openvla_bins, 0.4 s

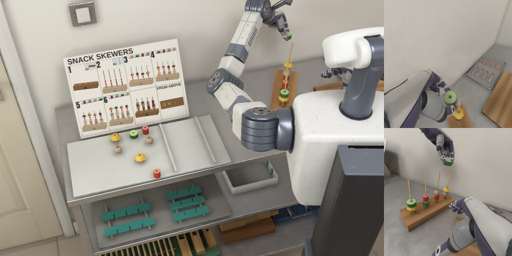R 512 -153 1747, -47 65 60, -30 -75 59, 96, tips 15 -12 123, 21 106 124, 4 106 125, -13 107 122, -28 104 102. L 361 -358 1827, 51 69 52, -21 69 -70, 15, tips 15 -27 124, 15 -68 125, 6 -45 64, -10 -41 58, -21 -40 52. Base. Camera 1261, -1 -72 -69

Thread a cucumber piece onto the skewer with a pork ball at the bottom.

128 128 128 128 128 128 255 128 128 128 128 128 128 128 128 128 128 128 128 128 128 128 139 131 127 128 128 128 0 128 128 128 128 128 128 128 128 128 128 128 128 128 128 128 128 128 128
